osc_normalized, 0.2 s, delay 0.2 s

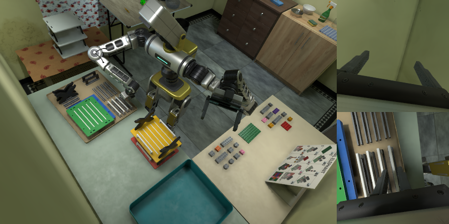R 255 -172 81, -4 -42 -91, -100 8 0, 24. L 393 490 652, 93 34 -17, -34 94 0, 110. Base. Camera 875 558 1268, -51 -30 -81, -64 76 12

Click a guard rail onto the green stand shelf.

[-0.001, -0.005, -0.102, 0.000, 0.000, 0.000, 0.57, 0.000, 0.000, 0.000, 0.000, 0.000, 0.000, -1.00, 0.000, 0.000, 0.000]
